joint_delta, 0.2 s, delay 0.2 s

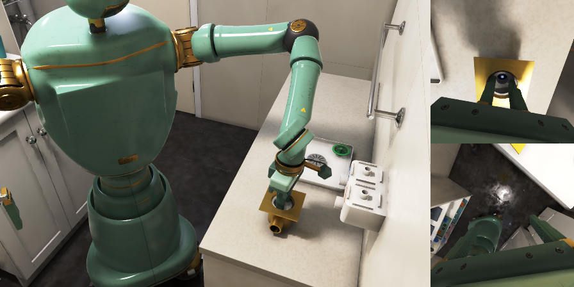R joints -14 126 27 116 -87 86 -166, 445 -330 230, 0 0 -100, 0 -100 0, 110. L joints -55 130 46 100 121 -73 94, 517 316 70, 0 0 -100, 52 -85 0, 26. Torso joints 230. Camera 1015 -121 781, -70 34 -63, 44 90 -1

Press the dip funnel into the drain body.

R501502502497502503498500 L506518467493499539483504 T498
